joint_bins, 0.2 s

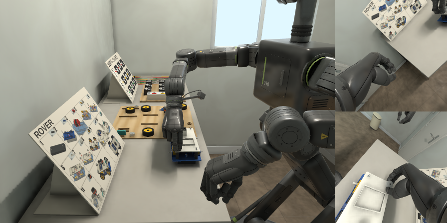R joints 84 28 -96 97 87 -45 -7, 443 18 85, -1 -1 -100, 26 97 -1, 16, tips 15 31 124, 23 63 125, 6 63 125, -10 43 56, -22 42 51. L joints 116 85 -120 111 90 -47 0, 429 383 151, 0 0 -100, -91 42 0, 5, tips 15 -37 124, 24 -56 125, 6 -57 125, -10 -40 66, -22 -39 60. Torso joints 337. Base. Camera 641 809 551, -18 -91 -38, -98 20 0

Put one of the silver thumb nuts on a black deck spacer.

130 129 122 147 67 121 227 4 128 128 128 128 128 128 128 128 128 128 128 128 128 128 128 128 128 128 128 128 128 128 14 128 128 128 128 128 128 128 128 128 128 128 128 128 128 128 128 128 128 128
